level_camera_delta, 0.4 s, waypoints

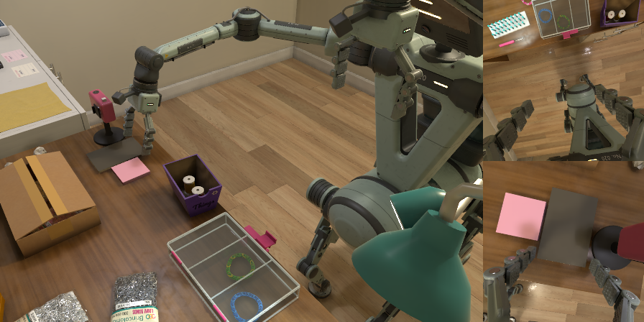R -298 665 930, -25 95 -19, -60 0 80, 104. L 213 348 610, 0 100 0, -60 0 80, 116. Camera 680, 0 62 79, 100 0 0

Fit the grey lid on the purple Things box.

R500500500501500500482 L500500500
